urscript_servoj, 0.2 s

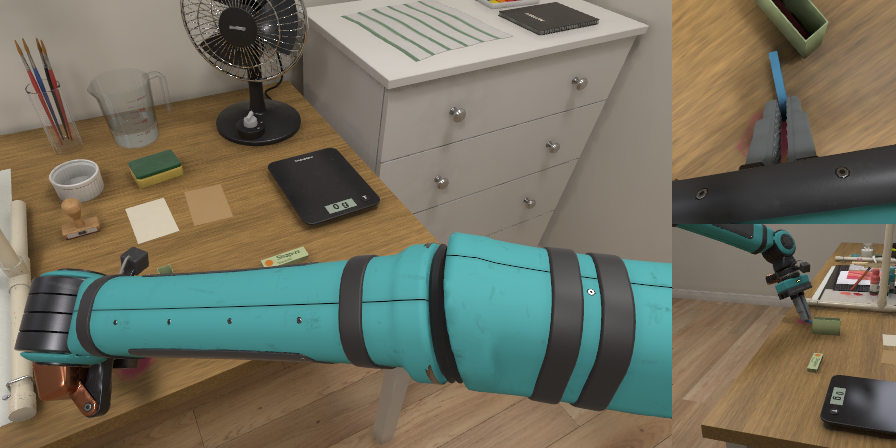R joints -48 27 86 -31 61 -95, 722 573 29, 44 -20 -88, -40 -91 0, 7. Camera 273 521 611, 64 -35 -68, -46 -89 3
servoj([-0.8299, 0.4684, 1.4986, -0.5447, 1.0699, -1.6550])
rq_move(238)

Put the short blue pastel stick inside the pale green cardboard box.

servoj([-0.7728, 0.4485, 1.4157, -0.3538, 1.1279, -1.9222])
